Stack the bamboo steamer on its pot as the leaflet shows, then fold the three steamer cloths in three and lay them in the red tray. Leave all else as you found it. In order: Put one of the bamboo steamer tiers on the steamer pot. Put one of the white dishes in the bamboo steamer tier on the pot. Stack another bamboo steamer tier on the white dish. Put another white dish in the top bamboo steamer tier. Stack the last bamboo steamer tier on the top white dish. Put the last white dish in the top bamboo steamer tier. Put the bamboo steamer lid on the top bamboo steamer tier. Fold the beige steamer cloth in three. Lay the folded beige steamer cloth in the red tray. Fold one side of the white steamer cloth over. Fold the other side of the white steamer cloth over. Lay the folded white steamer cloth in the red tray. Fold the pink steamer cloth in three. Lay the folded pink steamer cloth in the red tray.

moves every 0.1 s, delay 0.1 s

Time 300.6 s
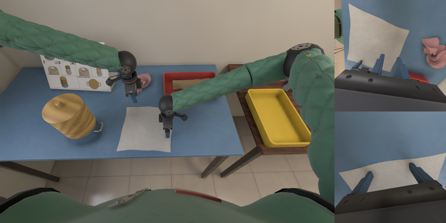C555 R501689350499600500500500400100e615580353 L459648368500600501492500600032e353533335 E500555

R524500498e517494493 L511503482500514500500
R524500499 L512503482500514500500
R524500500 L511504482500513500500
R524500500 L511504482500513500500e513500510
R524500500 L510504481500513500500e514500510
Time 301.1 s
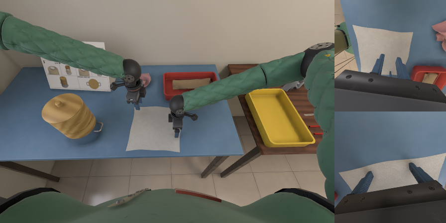C555 R514689350499600500500500400100e628576347 L465650358501600500520500598032e357534339 E500555

R523500500 L511503481500513500500e512504509
R521500500 L511502479500513500500
R522500501 L510502479500513500500
R522500502 L509502480500513500500
R522500501 L510503481500513500500
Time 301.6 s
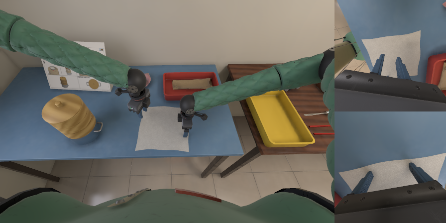C555 R525689351499600500500500400100e636574342 L470652349501600500542499591032e361535342 E500555

R522499500e513494491 L511504482500514500500e509515507
R522499500 L511504481500513500500e504523505
R522499501 L509504481500513500500e507517506
R522499501 L508503481500513500500e510508507
R522500502 L508502482500513500500
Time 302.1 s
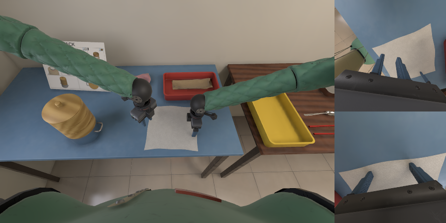C555 R536689351499600500500500400100e645571336 L475655339500600500563500577032e364541346 E500555

R521499501 L505501489
R521499502 L502499496500502500500
R516500501
R512500500
R508500499
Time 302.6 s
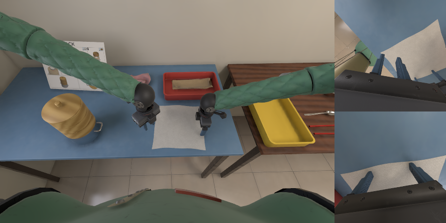C555 R547689353499600500500500400100e653568329 L477655334500600500572500569032e367541348 E500555

R507500499
R504501498
hold
hold
hold
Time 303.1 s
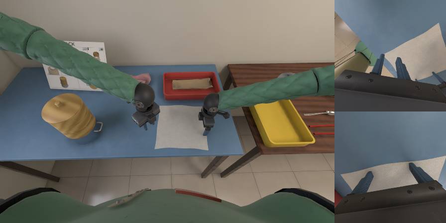C555 R551689353499600500500500400100e656568327 L477656335500600500572500569032e367541348 E500555

hold
L499499499
L498500499
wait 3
R500495499e496497504 L503506495
R500489499e498493503 L506514491
